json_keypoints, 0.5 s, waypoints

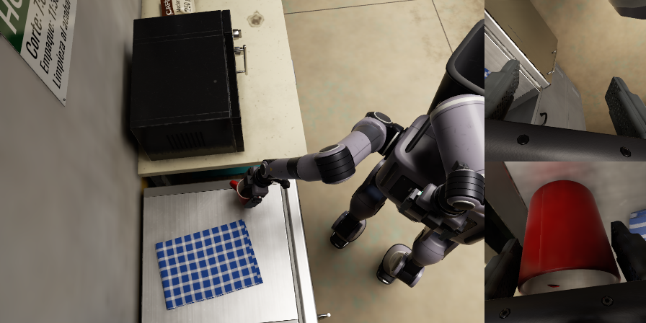R 384 -491 904, 29 -30 -91, 71 71 -1, 94. L 279 -16 1312, 0 0 -100, 0 100 0, 94. Camera 716 -136 2242, -28 -30 -91, -64 76 -6
{"right": {"points": [348.9, -456.0, 1012.9, 343.4, -531.8, 904.0, 423.9, -451.1, 903.3]}, "left": {"points": [279.0, -15.8, 1432.1, 279.0, 41.2, 1312.1, 279.0, -72.8, 1312.1]}}

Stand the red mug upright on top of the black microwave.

{"right": {"points": [349.1, -455.8, 1013.0, 349.9, -525.1, 904.0, 417.5, -457.5, 903.4]}, "left": {"points": [278.9, -15.8, 1432.1, 278.9, 41.2, 1312.0, 278.9, -72.8, 1312.1]}}
